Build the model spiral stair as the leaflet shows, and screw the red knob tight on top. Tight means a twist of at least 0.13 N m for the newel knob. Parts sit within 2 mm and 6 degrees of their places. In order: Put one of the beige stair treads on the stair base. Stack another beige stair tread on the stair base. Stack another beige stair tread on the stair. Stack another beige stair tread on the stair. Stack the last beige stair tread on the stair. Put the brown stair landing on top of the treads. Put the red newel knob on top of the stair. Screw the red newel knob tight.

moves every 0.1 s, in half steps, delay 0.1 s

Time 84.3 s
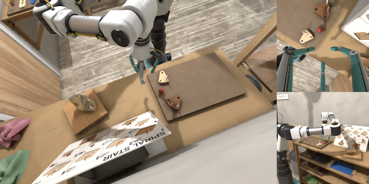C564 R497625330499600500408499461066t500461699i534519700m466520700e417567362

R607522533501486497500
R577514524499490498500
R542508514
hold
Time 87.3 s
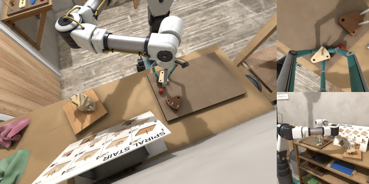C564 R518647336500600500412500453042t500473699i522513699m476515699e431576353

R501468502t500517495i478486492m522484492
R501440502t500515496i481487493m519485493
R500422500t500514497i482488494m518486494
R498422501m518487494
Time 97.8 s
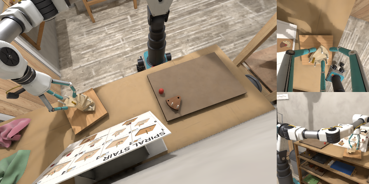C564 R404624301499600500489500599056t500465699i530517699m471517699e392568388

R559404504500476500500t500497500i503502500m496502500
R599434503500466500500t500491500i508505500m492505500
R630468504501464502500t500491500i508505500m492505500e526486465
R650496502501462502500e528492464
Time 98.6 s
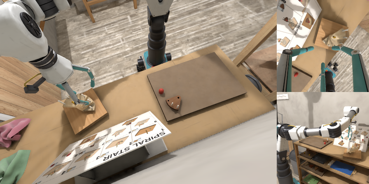C564 R437609301498600500458500591075t500456699i538522699m462522699e400562378

R655536504501464497500
R655540504499464498500
R655540504500464500500
R655540504500464500500e571506443
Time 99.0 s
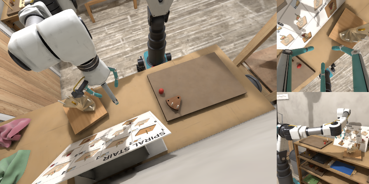C564 R463615301499600500440499580075t500456699i538522699m462522699e409564368

R655540504501462497500
R652540503501462497500
R652540503499462498500
R652540503499464498500
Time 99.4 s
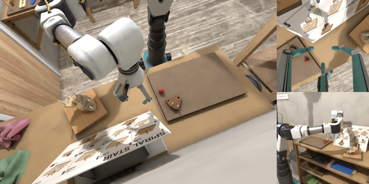C564 R488622302499600500424499565075t500456699i538522699m462522699e422565358

R652540503499464498500
R648538503499466498500
R637536505499468498500
R608528505499474498500
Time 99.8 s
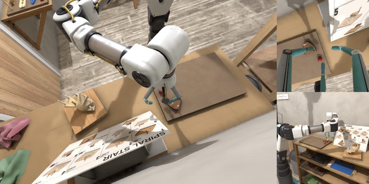C564 R513629302499600500413499548075t500456699i538522699m462522699e439567350

R575518504499482498500
R542508502
hold
hold
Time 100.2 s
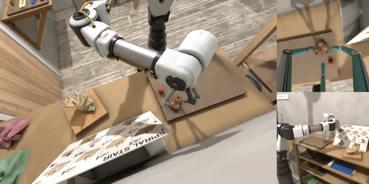C564 R528633302500600500407500537075t500456699i538522699m462522699e451569346

hold
R502498504
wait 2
R501512502
R500528500
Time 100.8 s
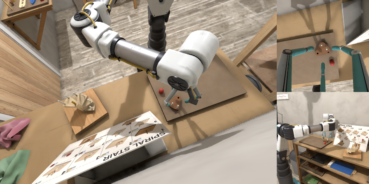C564 R529634302500600500407500537075t500456699i538522699m462522699e451570346

R499550498
R499564498
R500560500
R500546500
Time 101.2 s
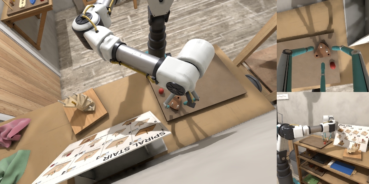C564 R528641302500600500407500537075t500456699i538522699m462522699e451573346

R501524502
hold
hold
Rt500502500i498499500m502498500
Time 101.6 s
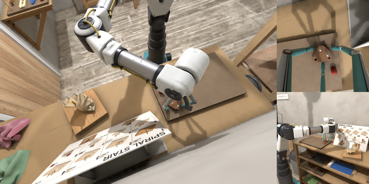C564 R528647301500600500407500537075t500456699i538522699m462522699e451576346

Rt500508500i493496500m507496500
Rt500512500i490494500m510494500
Rt500501500i498499500m501499500
Rt500509499i488493498m512493498
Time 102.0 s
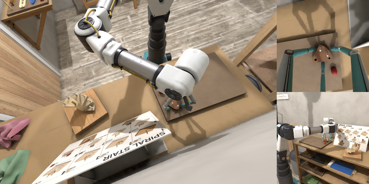C564 R528647301500600500407500537061t500464699i532518699m468519699e451576346

Rt500502500i498499500m502499500
Rt500504501i497499501m503498501
Rt500509498i488493497m512493497
Rt500522494i471483490m529483490
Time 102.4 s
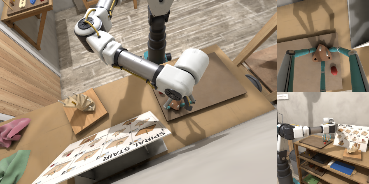C564 R528647301500600500407500537054t500466699i529517699m471517699e451576346

Rt500529491i463478485m538478485
R501496502t500525493i467481488m533481488
R501488502t500522494i470482489m530482489
R501476502t500520495i473483491m528483491
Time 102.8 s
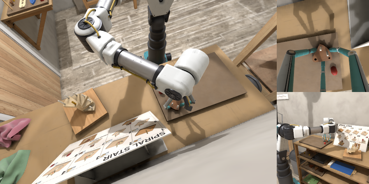C564 R528647301500600500407500537050t500469698i527516699m473516699e451576346

R499456503t500519495i474484491m526484491
R499442503i475484492m525484492
R497442504t500518496i475485492
R496452502
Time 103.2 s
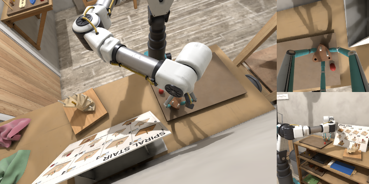C564 R528640301500600500407500537050t500468698i527516699m473516699e451574346

hold
R498486501
hold
Rt500517496i476485492m524485492
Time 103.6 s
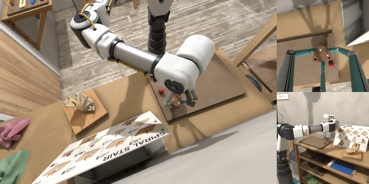C564 R527636301500600500407500537050t500468698i527516699m473516699e450571346

R502496504
hold
R493494504
R479488503500502500500
R450476505500504500500
R416462505500508500500
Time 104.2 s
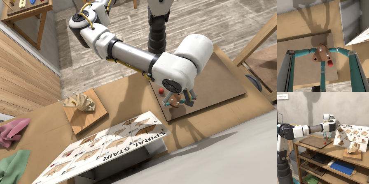C564 R525635301500600500407500538050t500468698i527516699m473516699e449571346

R386450508500510500500
R365442508501512502500t500518496i475485492m525485492e398476542
R354440509501512502500e394472551
R352436508501512502500e397474557
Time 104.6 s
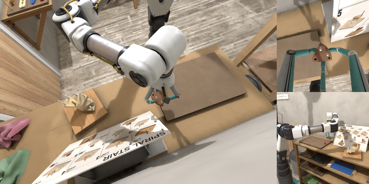C564 R506627302500600500410500543050t500468698i527516699m473516699e436568351

R351438511501512502500
R352436508501512502500
R352440508501512502500
R349444507500512500500
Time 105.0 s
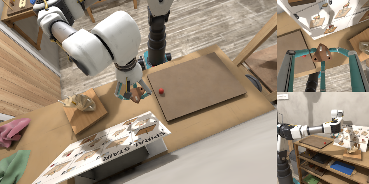C564 R481617303500600500413500549050t500468698i527516699m473516699e419564361

R346454509500512500500
R343466509501512502500t500517496i476485492m524486492
R341480510501512502500
R341490510501512502500
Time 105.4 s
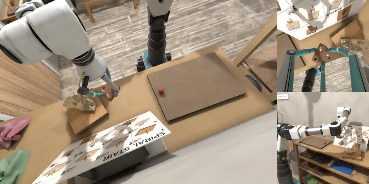C564 R455611304501600500416500555050t500468698i527516699m473516699e406563371

R343496509501512502500i476484492m525485492
R348498510501512502500
R371500509501510502500
R402498508500508500500
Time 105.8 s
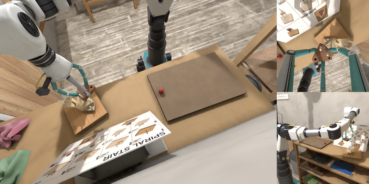C564 R429610304500600501420500561050t500468698i527516699m473516699e397564382

R439498506
R470498503
R490498503499502503500
R499496503
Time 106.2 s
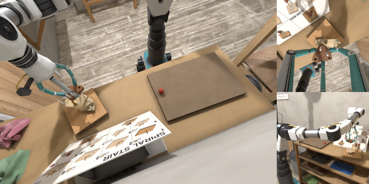C564 R418611305501600501422500563050t500468698i527516699m473516699e393565386

hold
hold
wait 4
R497498499
R493498495e503494496
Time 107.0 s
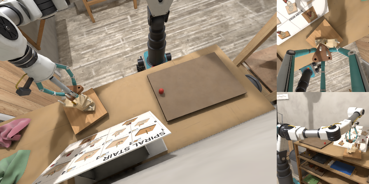C564 R418610305500600501422499563050t500468698i527516699m473516699e393565386

R483500486
R474500478
R465502469
R457504462
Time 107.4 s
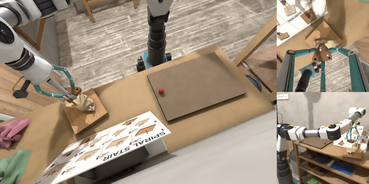C564 R416611303500600501422499563050t500468698i527516699m473516699e394564385

R457504462
R461504467
R473500476
R482500485498502501500
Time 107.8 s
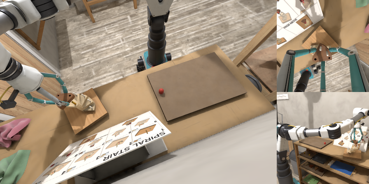C564 R408612296500600501422500563050t500468698i527516699m473516699e397563381

R490500494
R497502499t500518496i475485492
R501506502
R504508503
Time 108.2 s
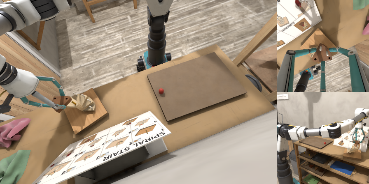C564 R406613294500600501423500564050t500468698i527516699m473516699e398563380

R505510504497500504500
R506510506496500505500
R507510508494500506500
R507510508491500505500
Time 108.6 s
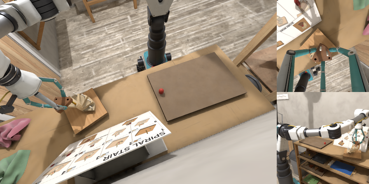C564 R406615294499600500423499564050t500468698i527516699m473516699e397564381

R508508507491500505500
R506508506493500504500
R505508504495500503500
R502510504
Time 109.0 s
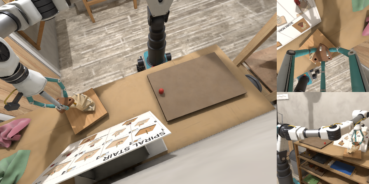C564 R407617294496600495423500564050t500468698i527516699m473516699e395565384

R502508504498498501500
hold
hold
hold
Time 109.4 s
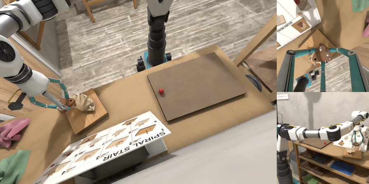C564 R407619294495600494422500563050t500468698i527516699m473516699e394566385

R502502504
R504508503
R502512504
R502514504
hold
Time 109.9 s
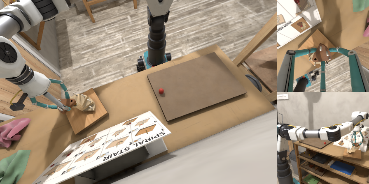C564 R407620294495600494422500563050t500468698i527516699m473516699e394567385

hold
hold
hold
R501504502506498499500
R501512497511496496500
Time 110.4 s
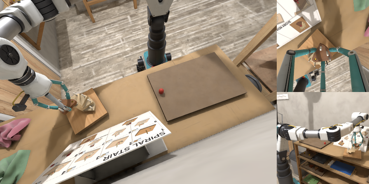C564 R407621294495600494422500563050t500468698i527516699m473516699e394567385

R501516497511496496500
R501516497
R501510502
hold
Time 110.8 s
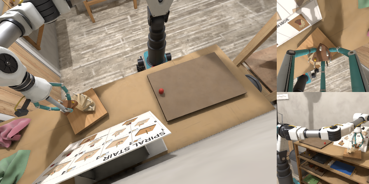C564 R406624294497600499421498562050t500468699i527516699m473516699e396567382

hold
R501498502500500500500t500513497i482488494m518489494
R501498502t500504499i494496498m506496498
Rt500499500i501500500m499500500
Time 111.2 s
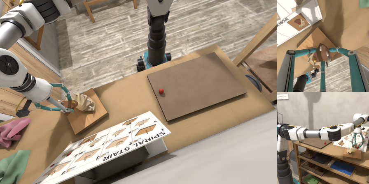C564 R406625294498600500421498562050t500468699i527516699m473516699e396568382

Rt500499500i501501500m499501500
Rt500499500i501501500m499501500
Rt500498500i502501500m498501500
Rt500497500i503502500m497502500
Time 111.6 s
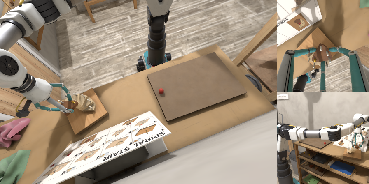C564 R406625294498600500421498562055t500465699i529517699m471517699e396568382

Rm498501500
Ri502501500m497501500
Rt500499501
Ri501501501m498501501
hold
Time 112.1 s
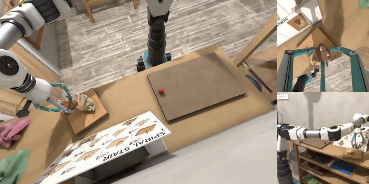C564 R406625294498600500421498562064t500462700i533519699m466519700e396568382

Ri501500500
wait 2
R502480504
R504458503
R507422505500498500500
R520398507500494500500
R561408516500488500500
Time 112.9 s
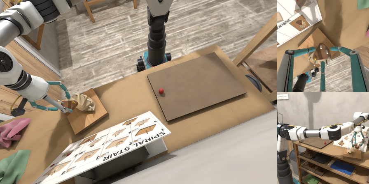C564 R406620294498600500421498561064t500462700i533519699m466519700e397566381

R607440525500484500500t500503500i498499500m503498500e513480486
R644476533502482499500t500505500i496498500m505497500e510492490
R660496538502482499500t500505500
R664514540502482499500t500504500i496498500m504498500
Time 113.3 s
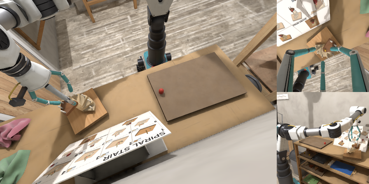C564 R420608297498600499417499555059t500465700i532518699m469518700e399562380

R662526541502482499500t500504499i495497499m506497499
R661538540501482497500t500511497i486492497m514492496
R659546541501482497500t500502500i498499500m502499499
R656554540501482497500t500497501i503502501m495503501
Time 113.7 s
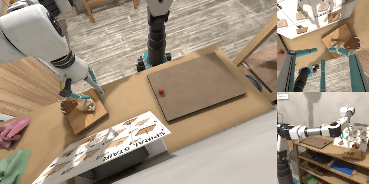C564 R447612303498600499411498546042t500472698i524514698m477513698e402563375

R655558538501482497500i507504502e542516456
R655558538501482497500m496502501
R655558538501482497500t500499500
R655558538501482497500
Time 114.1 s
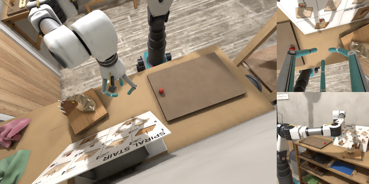C564 R473622309498600499407499537049t500469699i527515699m473516699e409566368

R654558539501482497500
R650556536501482497500
R640552535501482497500
R614542529501486497500
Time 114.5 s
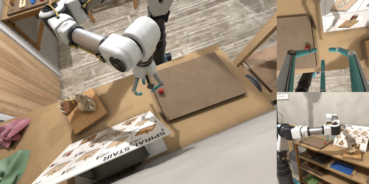C564 R498632315499600500404499527050t500469699i527515700m473516699e422569358

R580530522
R545516512499496498500
hold
hold
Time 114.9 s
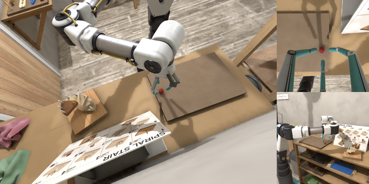C564 R514638318500600500402500521050t500469699i527515700m473516699e432572352

R502498504
hold
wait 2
R502506499
R501516497
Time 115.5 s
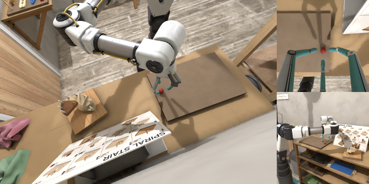C564 R514638319500600500402500520050t500469699i527515700m473516699e432573352

R501530497e500510500
R501538497
R500536500
R501530502
